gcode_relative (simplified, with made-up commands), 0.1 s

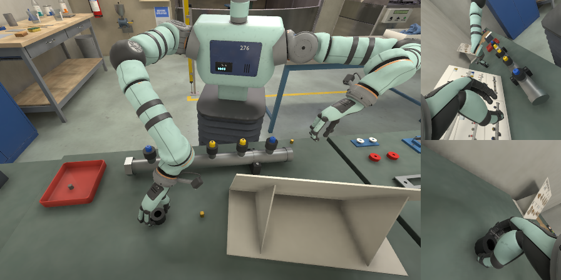R 625 -146 18, 0 0 -100, 81 -59 0, 32, tips 13 17 104, 20 61 105, 5 61 105. L 396 278 190, 0 0 -100, -50 87 0, 25, tips 13 -21 105, 20 -58 106, 6 -58 106. Base. Camera 860 45 528, -75 -13 -65, -18 98 0

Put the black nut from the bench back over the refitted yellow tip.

T1 G91 G1 X-0.3 Y0.2 Z5.2 A0.0 B0.0 C2.0 S17.3
T2 G91 G1 X0.0 Y0.0 Z0.0 A0.0 B0.0 C0.0 S24.4
